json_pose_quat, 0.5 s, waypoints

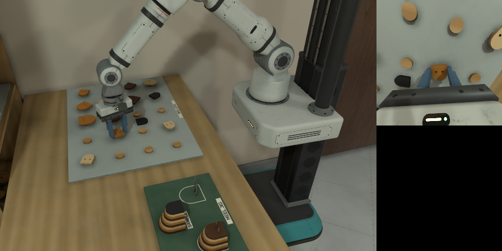R 638 56 30, 0 0 -100, 93 37 0, 38. Base. Camera 630 1005 709, -20 -79 -58, -97 25 0
{"arm": {"position": [0.638, 0.056, 0.030], "rotation": [0.000, 0.562, 0.827, 0.001], "gripper": 0.038}, "base": [0.000, 0.000, 0.000]}

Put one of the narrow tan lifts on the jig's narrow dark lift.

{"arm": {"position": [0.617, 0.108, 0.098], "rotation": [0.000, 0.528, 0.849, 0.002], "gripper": 0.028}}
